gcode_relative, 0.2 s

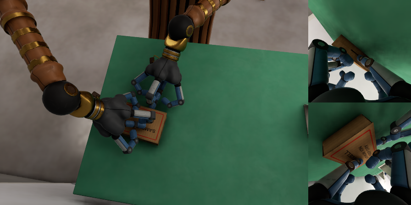R 661 -78 58, -8 59 -80, -11 80 59, 12, tips 0 3 177, 34 0 133, 0 35 132, -34 0 132. L 579 -57 32, 77 -23 -60, -58 17 -80, 15, tips 0 1 179, 34 0 132, 0 -34 132, -34 0 132. Base. Camera 832 14 708, -37 -9 -93, -16 99 -3

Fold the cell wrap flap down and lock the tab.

T1 G91 G1 X0.0 Y0.0 Z0.0 A0.0 B0.0 C0.0 S33.2
T1 M100 (thumb) 0.0 -1.2 0.8
T2 G91 G1 X0.7 Y-0.4 Z0.0 A0.0 B0.0 C0.0 S13.1
